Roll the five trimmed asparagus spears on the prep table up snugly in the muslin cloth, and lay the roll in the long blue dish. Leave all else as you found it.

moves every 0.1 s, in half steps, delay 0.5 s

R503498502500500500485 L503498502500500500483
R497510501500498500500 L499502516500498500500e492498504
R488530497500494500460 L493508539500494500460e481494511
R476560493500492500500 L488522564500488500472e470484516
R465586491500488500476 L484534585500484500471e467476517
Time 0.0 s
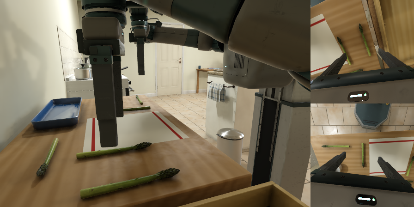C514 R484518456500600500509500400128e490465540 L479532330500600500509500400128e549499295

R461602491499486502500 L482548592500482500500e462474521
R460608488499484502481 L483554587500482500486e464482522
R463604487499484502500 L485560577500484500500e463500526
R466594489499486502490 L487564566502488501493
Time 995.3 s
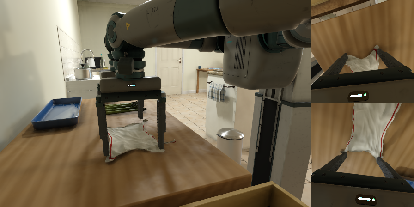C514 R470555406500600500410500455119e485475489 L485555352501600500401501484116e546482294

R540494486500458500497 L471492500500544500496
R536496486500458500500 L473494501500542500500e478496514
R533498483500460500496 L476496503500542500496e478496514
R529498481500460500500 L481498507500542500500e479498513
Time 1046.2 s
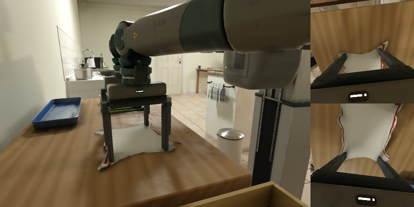C514 R474559399500600500405500468122e486480483 L488559354500600501406500467127e548487294

hold
L506508492
L506506487
R501508506502500501503 L507508486
L507508483
R502506504 L507508483
L507508483498500499500
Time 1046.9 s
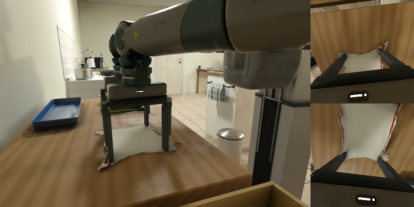C514 R474559399500600499405500468124e486480483 L488559354500600501406500467127e548487294

R501508506 L506506484
L506508487
hold
hold
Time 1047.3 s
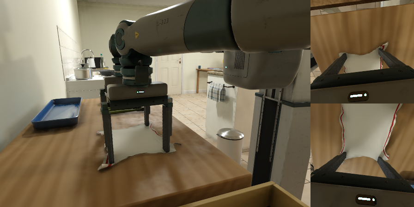C514 R474559399500600500405500468126e486480483 L488559352500600501406500467127e549487293

hold
hold
R502506504 L503506495497500498497
L505506496
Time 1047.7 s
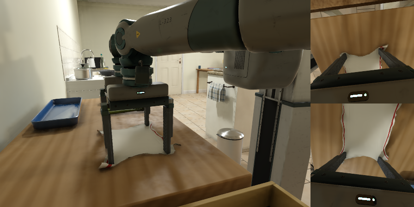C514 R474559399500600500405500468126e486480483 L489559350500600501406500467127e551487292

R502506501500500500497 L504506498
L503504499
R503504499 L503504499498500499497
L503504502
R503504499500500500497
R503504499 L502504504
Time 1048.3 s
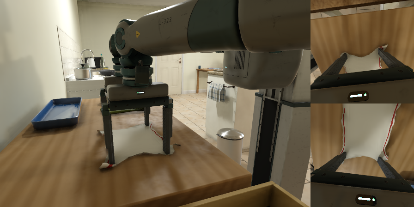C514 R474559399500600500405500468126e486480483 L489559350500600500406500467124e551487292

R503504499
hold
hold
hold
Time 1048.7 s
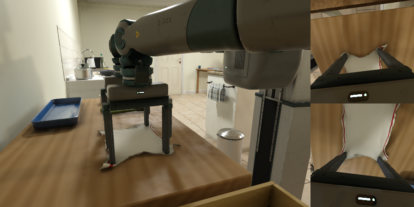C514 R475559399500600499405500469123e486480483 L489559350500600500406500467121e550487292

R502502501500500500505 L502502504
R502500501 L502498504
R502494501 L503494502
R501488503500500500497 L502488501
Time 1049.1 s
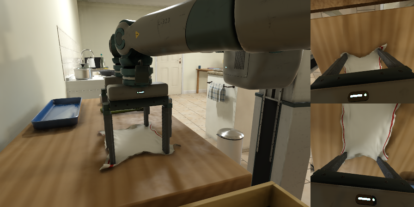C514 R475559398500600500405500469120e486480482 L489559350500600499406500467121e550487293

R501480503 L502480501
R502474504500498500497 L501474503500502500497
R505476503500486500500 L499476504500514500500
R511482502500472500496 L494482506500530500497
R517488499500462500500 L484488506500540500500
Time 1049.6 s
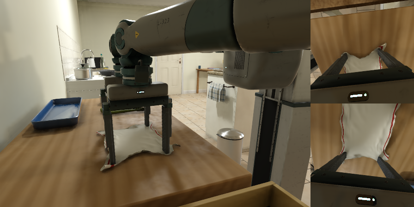C514 R475559398500600500405500469125e486480482 L489559351500600499406500467121e550487293

R524492499500458500497 L475490505500546500496
R532494499500458500500 L468492508500546500500
R534494499500458500496 L462492511502546501496
R537494498500456500500 L460494514502546501500
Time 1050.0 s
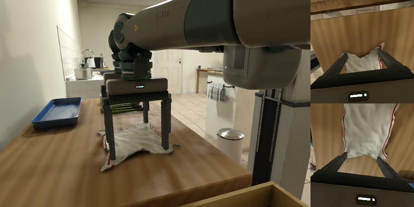C514 R475555399500600500406500466119e486478483 L489556351500600500405500469118e550485293

R538494497500456500496 L458494516502546501497
R538494497500456500500 L459496518499546502500
R537494496500458500497 L462496521499546502496e463498526
R533496493500458500500 L467496521499546502500e467494524
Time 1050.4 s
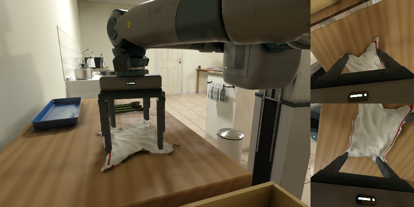C514 R478554398500600500416500446112e486477483 L485554351501600500400501494111e547485294

R528498490500458500496 L474496521500546500497
R523498487500458500500 L483498522500544500500
R520498484500458500497 L487498523502542501496
R517498485500460500500 L489500524501540503500
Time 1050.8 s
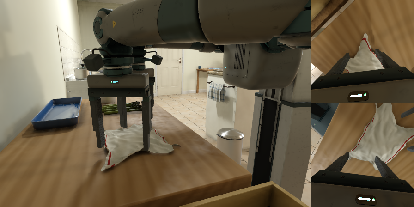C514 R484553398500600500433500426104e486477482 L477553353501600501402501521104e542485298

R517500485500460500497 L489500524499538502497
R518502483500460500500 L491500525500538500500
R518502481500460500497 L491500525500536500497
R517502478500460500500 L492500526500538500500
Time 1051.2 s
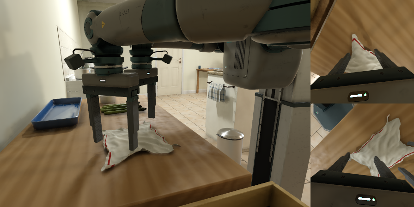C514 R489553396500600500453500412097e486477480 L472553357501600500412501547097e536484301

R517502478500460500496 L492502526500538500497
R517504478500460500500 L492502526500538500500
R518504476500458500497 L491502528500538500496
R518506473500458500500 L492502531501538503500
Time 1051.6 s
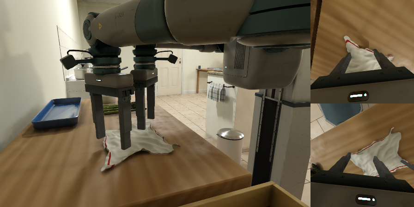C514 R491553393500600500475500403091e487477477 L470553360500600500425500566090e533485304

R515506474500460500497 L493502529501538503497e479500520
R516506472500460500500 L493504529500536500500e479496520
R513504473500462500500 L493504529500534500500e478498522
R511502481500472500500 L496504521500524500500e484504516
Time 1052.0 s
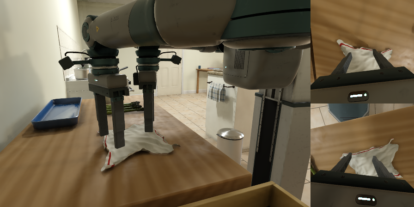C514 R494554389500600500499500400084e488478473 L468554364501600500441500581084e530485307

hold
hold
L502498504500502500500
hold
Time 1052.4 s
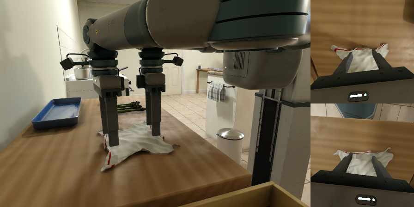C514 R496555384500600501523501403078e490479468 L467555369500600500461500592077e527485309

hold
hold
hold
hold
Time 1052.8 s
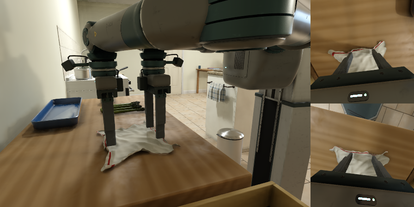C514 R498556381500600501535501406078e491480465 L466556371501600500470500596077e526485311

hold
hold
hold
R501500503497500501505 L504500501499500502505
R500504500497502501500 L506504499
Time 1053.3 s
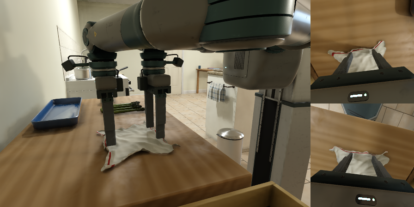C514 R498556381500600501535501406078e491480465 L466556371501600501471500596077e526485311

R498508499 L506508499500502500500
R498510499500502500503 L504508501
R498510499 L504508501
R498508499 L506508499
R498504499500502500500
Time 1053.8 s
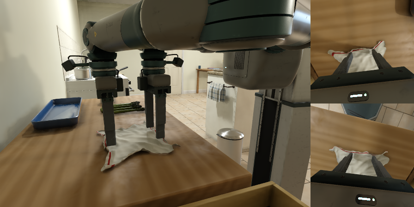C514 R498556381500600500535500406083e491480465 L466556371501600500471500596081e526486311

L504502501500500500505
R502500501
L501498503500500500497
hold
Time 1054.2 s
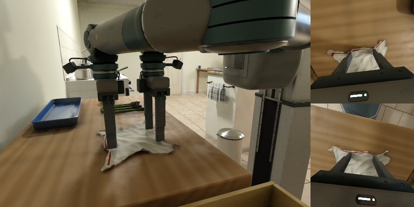C514 R497558381500600500534500406086e491481465 L466557371501600501472500596082e526486311

hold
hold
hold
hold
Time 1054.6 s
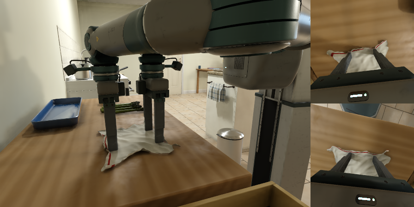C514 R497558380500600500533500406086e491481465 L467558371501600501472500596087e527487310

L503500502
R502502501 L503504502
R502506501 L503506502
R502508501 L502508501
R503510502 L502510501
hold
R502508501
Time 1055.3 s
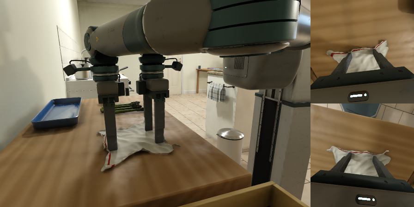C514 R497559380500600500533500406086e491482465 L467559371501600501472500596084e526487310

L502508501500500500500
hold
hold
hold
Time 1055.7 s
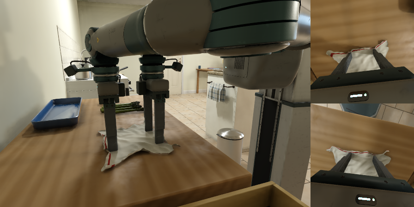C514 R497559380500600500533500406085e491482465 L467559371500600500472500596084e526487311

R503506502
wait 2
R503506502500500500503 L502508501500500500503
L500506500
R505506503500500500503 L499506502500500500503
R507506504 L497506501
R508506506500500500503 L496508499500500500504
R508506506 L494506501
R508508506 L494506501
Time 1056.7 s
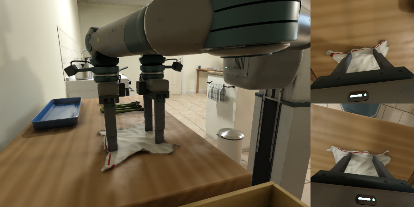C514 R497559380500600500533500406088e491482465 L467559371500600500472500596086e526487311

hold
R507506504 L499508502
hold
hold
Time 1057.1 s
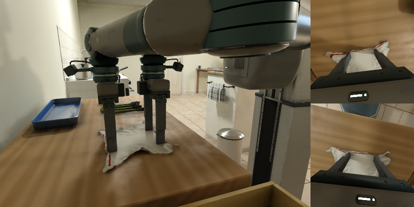C514 R497559381500600500533500406093e491482465 L466559371500600500472500596092e526487311

hold
hold
R505508503501502498504 L500508500500500500504
hold
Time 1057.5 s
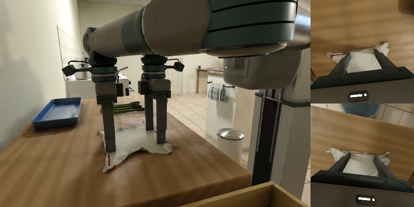C514 R498559381499600500533500406093e491482465 L466559370500600500472500596092e526487311

R508506503501502498505 L497506501500500500503
R509506504 L496508499
R511508502500502500504 L494508498500500500504
R512508503
R512506503 L495506497
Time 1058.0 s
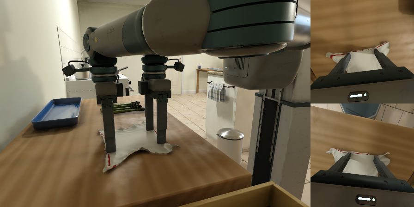C514 R498559381499600500533500405094e491482465 L465559371500600500472500596095e526487311

hold
hold
R505508503 L500508500
hold
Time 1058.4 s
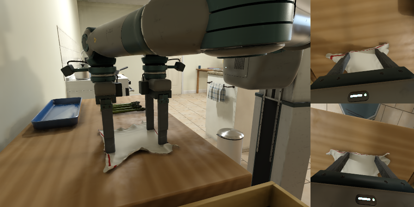C514 R498559381500600500531500405102e491482465 L465559370500600500472500596101e525488311

hold
R507508504501502498503 L497508501500498500504
R508508506
R510506507501502498504 L494506501500500500504
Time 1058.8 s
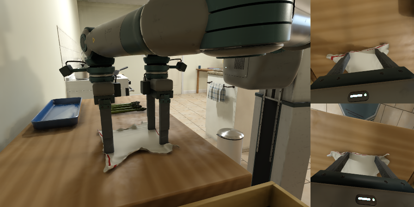C514 R499559381499600500531500405102e491482465 L464559370500600500472500596101e525488312

R511508505 L493508500500500500500
R511508505501500498504 L493508500500500500504
R513506506 L493506500
hold
R508508506 L496508499
hold
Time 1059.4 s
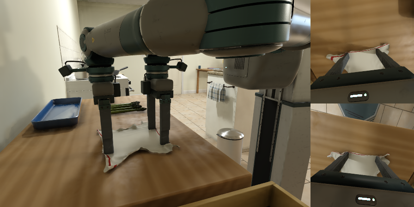C514 R500559381499600500530500405107e491482465 L464559370501600500471500596107e525488312

hold
hold
R507508504500500500503 L498508499499500502504
hold
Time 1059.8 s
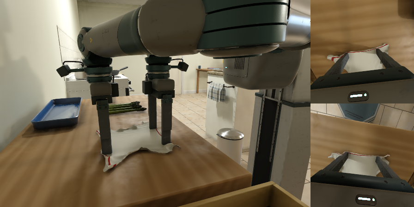C514 R501559382500600500530500405111e491482466 L463559370501600500471500596110e525488312

R508508506501500498504 L496506499500500500503
R508508506 L494508498
R509508504501500498504 L494508498500500500504
R511506505 L494506498
hold
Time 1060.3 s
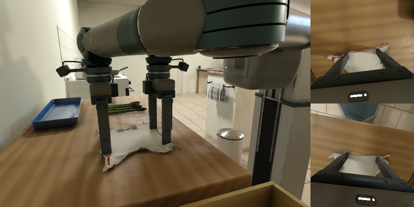C514 R501559382499600500530500405113e491482466 L462559370501600500471500596113e524488313

R508508503
L498508499
hold
hold
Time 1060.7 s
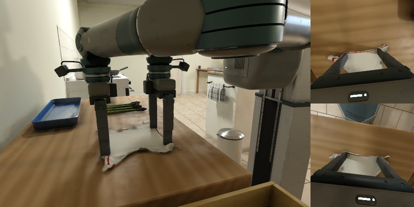C514 R501559382500600500530500405119e491482466 L462559370501600500471500596118e524488313

R507508504501498498504 L498508499500500500504
R509508504 L497506498
R511508505501498498506 L496508499500500500504
R511508505 L494508498
R511508505498498499504 L494506498499500502503
R509506504
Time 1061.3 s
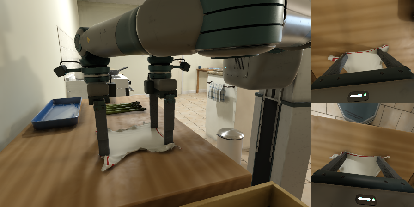C514 R502559382499600500530500404119e491482466 L461559370501600500471500596119e524488313

R508506506 L496508499
R507508504
hold
hold
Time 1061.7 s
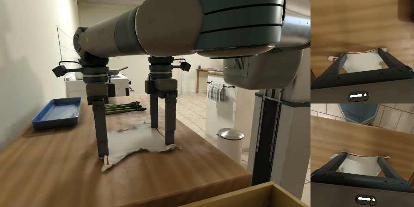C514 R503559382499600500530500405124e491482466 L461559369501600500471500596125e524488313

hold
hold
hold
hold
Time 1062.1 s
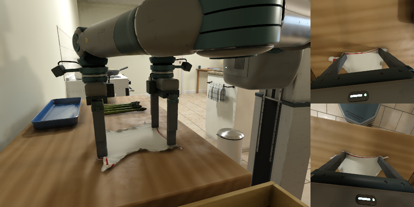C514 R503559383499600500531500405127e491481466 L460559369500600500471500596127e524488313

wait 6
R505506503501500498500 L497506501
L496506499
R505508503 L494508498
L494508498
L494506498
L494506498
L494508498
R505506503
hold
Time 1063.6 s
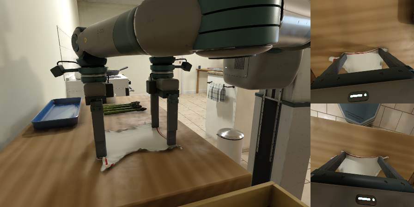C514 R503559383499600500531500405128e491481466 L459559369500600500471500596127e523488314

hold
hold
R505508503
hold
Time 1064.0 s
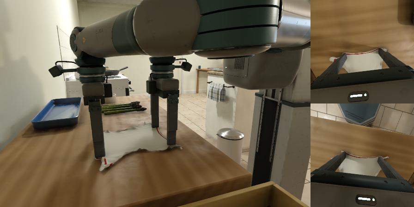C514 R503559383499600500531500405128e491481466 L459559369500600500471500596127e523488314

hold
L496508499
L494508498
R505506503 L492508497
L492506497
R505508503 L492508497
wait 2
L497506498
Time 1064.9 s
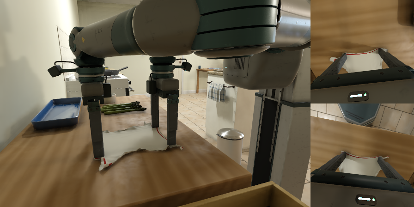C514 R503559383499600500531500405127e491481466 L458559369500600500471500596127e523488314

hold
L498506499
hold
hold
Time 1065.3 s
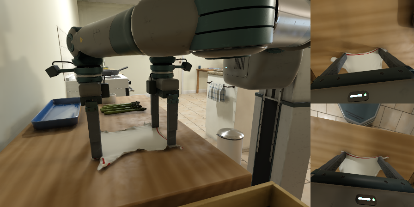C514 R503559383499600500531500405127e491481466 L457559368501600500471500596127e522488315

R505506503501500498497
R503506502 L500506500
L502504501500500500497
R501504503
hold
R499504502 L504504501
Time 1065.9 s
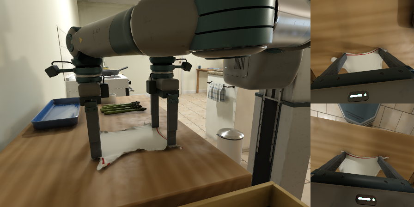C514 R503559383499600500531500405127e491481466 L457559368500600500471500596127e522488315

R499504502500500500497 L506504502500500500497
R499504502
R499504502
L503506502
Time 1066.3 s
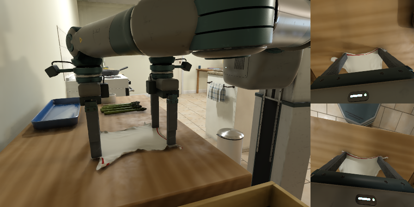C514 R503559383500600500531500405124e491482466 L457559368500600500471500596124e522488315

hold
hold
L503506502500500500505
R499504502500500500505
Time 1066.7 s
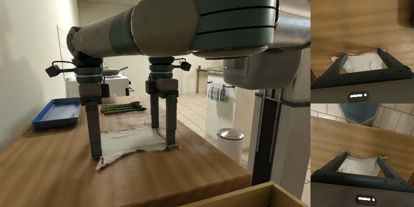C514 R503559383500600500531500405121e491482466 L457559368500600500471500596121e523488314

hold
L504506501500500500497
R501502503500500500497 L504504501
R501498503 L506500502
R501494503 L505496503
R501490503 L503490502
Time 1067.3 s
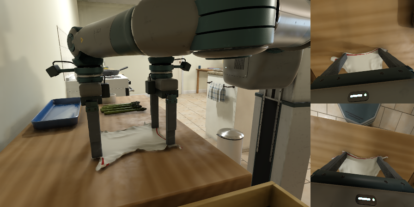C514 R503559383500600500531500405122e491482466 L457559368500600500471500596126e523488314

R503482502 L503482502
R503480502499500502490 L503478502500500500490
R502484501499502502486 L506484502500500500487
R498490496500502500482 L507492500500500500483
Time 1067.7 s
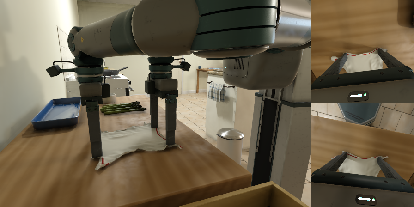C514 R503559382500600500531500405123e491482466 L457559368500600500471500596122e523488314

R494496491 L512496496
R491498484500502500485 L519498493500502500487
R488498478 L527498489
R484498473500502500486 L532498485498500499486
